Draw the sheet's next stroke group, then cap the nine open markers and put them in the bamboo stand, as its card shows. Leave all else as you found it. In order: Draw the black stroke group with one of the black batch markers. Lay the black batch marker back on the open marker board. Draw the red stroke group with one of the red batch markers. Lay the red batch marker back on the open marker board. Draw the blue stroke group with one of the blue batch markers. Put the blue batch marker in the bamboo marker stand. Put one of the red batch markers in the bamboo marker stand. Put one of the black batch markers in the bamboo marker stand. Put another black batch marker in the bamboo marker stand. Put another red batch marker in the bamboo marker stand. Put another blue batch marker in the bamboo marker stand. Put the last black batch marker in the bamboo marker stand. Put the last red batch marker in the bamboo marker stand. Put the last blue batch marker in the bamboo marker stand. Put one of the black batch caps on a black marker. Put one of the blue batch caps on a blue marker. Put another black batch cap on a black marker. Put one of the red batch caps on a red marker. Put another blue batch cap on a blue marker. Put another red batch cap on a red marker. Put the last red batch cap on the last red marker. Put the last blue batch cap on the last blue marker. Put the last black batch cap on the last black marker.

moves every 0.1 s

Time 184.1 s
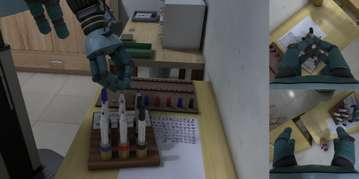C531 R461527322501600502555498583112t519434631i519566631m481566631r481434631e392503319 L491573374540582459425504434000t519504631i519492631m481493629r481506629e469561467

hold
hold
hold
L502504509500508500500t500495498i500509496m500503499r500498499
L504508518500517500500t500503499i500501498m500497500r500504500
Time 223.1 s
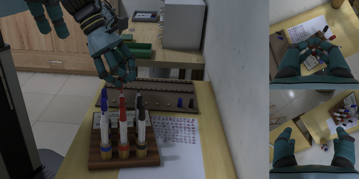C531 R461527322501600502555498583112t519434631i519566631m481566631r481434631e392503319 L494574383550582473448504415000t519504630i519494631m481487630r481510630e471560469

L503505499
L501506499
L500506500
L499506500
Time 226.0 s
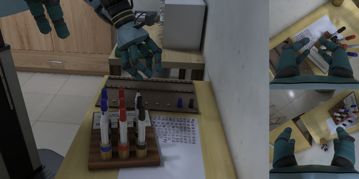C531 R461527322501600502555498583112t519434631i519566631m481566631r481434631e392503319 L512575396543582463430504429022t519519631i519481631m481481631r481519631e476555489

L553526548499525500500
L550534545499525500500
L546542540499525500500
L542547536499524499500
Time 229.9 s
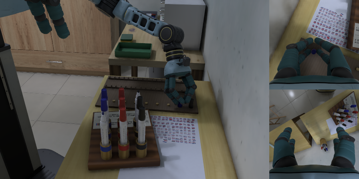C531 R461527322501600502555498583112t519434631i519566631m481566631r481434631e392503319 L540613420518582446404503474000t519507631i519491631m481484631r481514631e475553501

L499493500t500496500i500505500
L499486500t500499499i500501499m500502499r500498499
L499476500t500496498i500505497m500507498r500493498
L498466499t500494496i500510495m500512496r500489496
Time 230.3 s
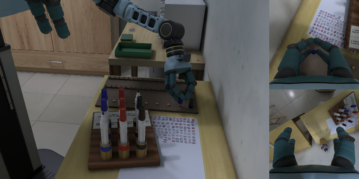C531 R461527322501600502555498583112t519434631i519566631m481566631r481434631e392503319 L540608420518582446404503474000t519505631i519493631m481485631r481513631e475552502

L491456491500499500500t500494497r500489496
L481449481
L468448469500498500500
L459449459500497500500e508495492
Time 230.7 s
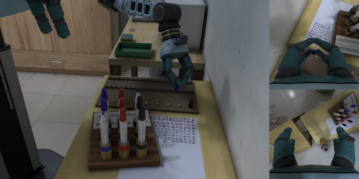C531 R461527322501600502555498583112t519434631i519566631m481566631r481434631e392503319 L533592413519582446404504472000t519505630i519493630m481485631r481512631e477548505

L453452452500497500500
L450454450500497500500
L450457451499497500500
L449460453499496500500
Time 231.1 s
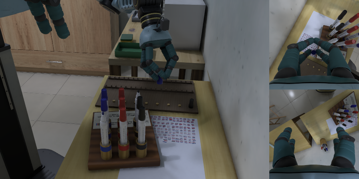C531 R461527322501600502555498583112t519434631i519566631m481566631r481434631e392503319 L517577396522582447405504468000t519505630i519493630m481486631r481512631e479549498

L448467452
L446475449500497501500
L444485445500497501500e499507444
L444493444500496500500e495506442
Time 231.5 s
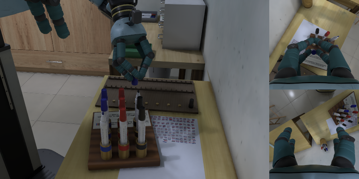C531 R461527322501600502555498583112t519434631i519566631m481566631r481434631e392503319 L499569379523582448407503464000t519505630i519493630m481486631r481512631e480551482

L448498448
L454501456499498500500
L465506468499498500500
L476510479
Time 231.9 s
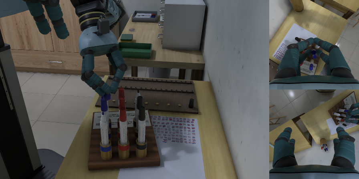C531 R461527322501600502555498583112t519434631i519566631m481566631r481434631e392503319 L485570364525582449408504461000t519505630i519493630m481486631r481512631e477553465

L487509489
hold
hold
hold
hold
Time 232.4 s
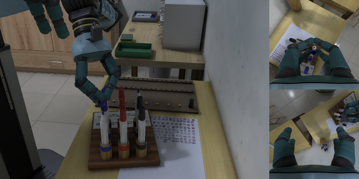C531 R461527322501600502555498583112t519434631i519566631m481566631r481434631e392503319 L483572362525582449408504461000t519505630i519493630m481486631r481512631e475554463

hold
hold
L500500502
hold
hold
L500499502
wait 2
Lt500494498i500510496m500511496r500489496
L500500500t500490495i500516492m500517492r500483492
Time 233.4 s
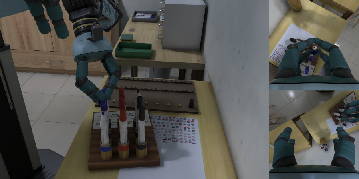C531 R461527322501600502555498583112t519434631i519566631m481566631r481434631e392503319 L483572362525582449408504461000t519505630i519493630m481486631r481512631e475554463

L500500497t500489495i500517491m500518492r500482492
L501500495t500489495
L501500494t500489495m500518492
L501501494
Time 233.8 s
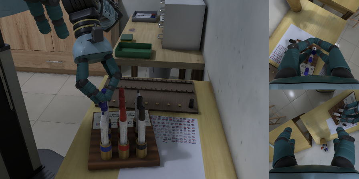C531 R461527322501600502555498583112t519434631i519566631m481566631r481434631e392503319 L484573361525582449408504461000t519504630i519494630m481486631r481511630e475554462

L501502495
L501502496
L501503496
L500504497
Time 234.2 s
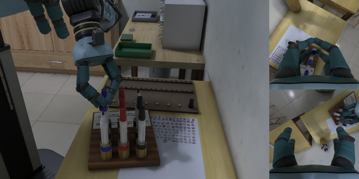C531 R461527322501600502555498583112t519434631i519566631m481566631r481434631e392503319 L484574359525582449408504461000t519504630i519494630m481486631r481511630e475554460

L499505498
L499506500
L499506501
L499507502
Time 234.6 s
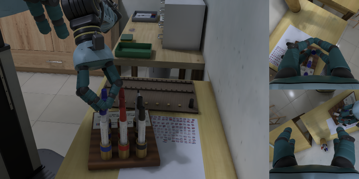C531 R461527322501600502555498583112t519434631i519566631m481566631r481434631e392503319 L484576358525582449408504461000t519504630i519494630m481486631r481511630e474554460

L500507502
L500507502
L500507501
L500507501
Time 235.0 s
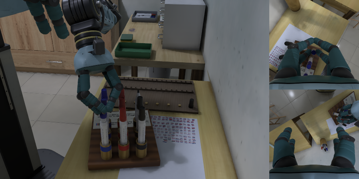C531 R461527322501600502555498583112t519434631i519566631m481566631r481434631e392503319 L484578358525582449408504461000t519504630i519494630m481486631r481511630e473555461

L500507502r500482492
L500506502
L500507502
L500507501
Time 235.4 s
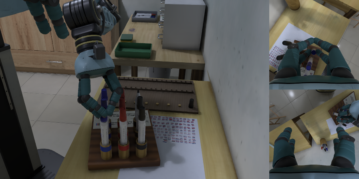C531 R461527322501600502555498583112t519434631i519566631m481566631r481434631e392503319 L484581358525582449408504461000t519504630i519494630m481486631r481511630e473556461

L500506501t500490494
L499506501
hold
hold
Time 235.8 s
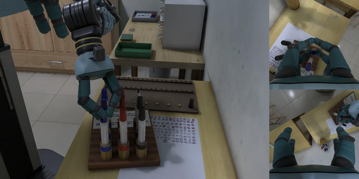C531 R461527322501600502555498583112t519434631i519566631m481566631r481434631e392503319 L484582358525582448408504461000t519504630i519494630m481486630r481511630e473556461

hold
L500501501t500490495r500483492
L500498501t500495497i500510494m500513494r500488494e503497500
L500498501t500506500i500497499m500503499r500499499
L500497501t500513501i500488501m500496500r500507500
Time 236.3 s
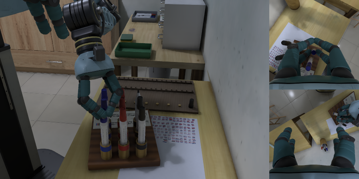C531 R461527322501600502555498583112t519434631i519566631m481566631r481434631e393503319 L484581358525582449408504461000t519506630i519494630m481486630r481512630e473556461

L499489502t500513502i500487502m500495501r500508501
L501481505t500509501m500495500r500507500
L512479515500501500500r500504500
L526482526i500498500m500499500r500501500
